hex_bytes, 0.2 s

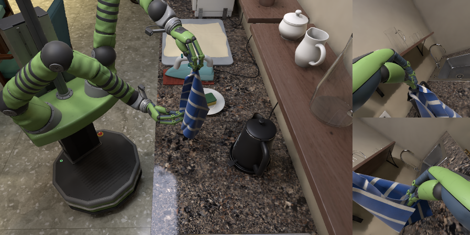R 30 806 721, 100 0 0, 0 0 -100, 0, tips 12 37 145, 22 43 144, 7 49 145. L 70 574 731, 37 82 -44, -54 57 62, 0, tips 13 -36 146, 22 -45 142, 6 -48 142. Camera 991, 1 76 65, 100 -1 0

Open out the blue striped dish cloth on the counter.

800800800800800800FFF800800800800800800800800800800800800800800800FFF800800800800800800800800800
